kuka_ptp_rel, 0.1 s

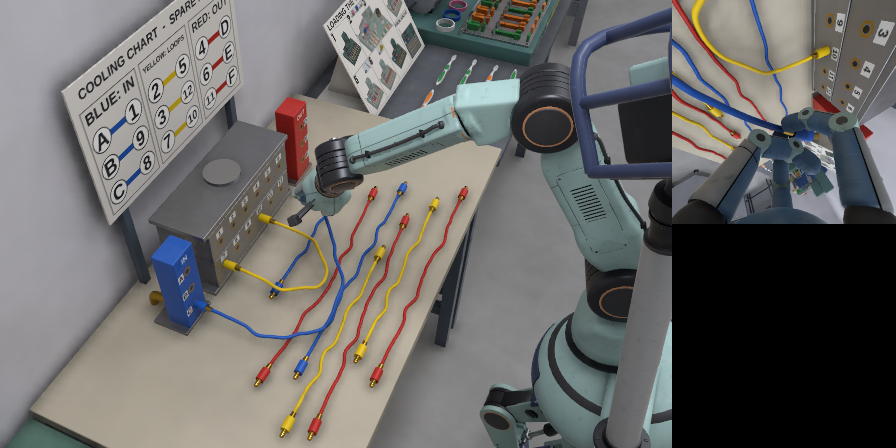R joints -13 16 99 -41 47 85, 545 8 1032, 35 -38 -85, 59 -62 52, 16, tips 0 28 101, 10 0 132, -10 1 132. Torso joints 240. Base. Camera 89 896 2014, 30 -63 -72, -91 -42 -1

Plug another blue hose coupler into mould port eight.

PTP_REL {A1 -0.43, A2 -0.89, A3 1.17, A4 1.38, A5 -3.23, A6 -6.01}
GRIP(1.6)
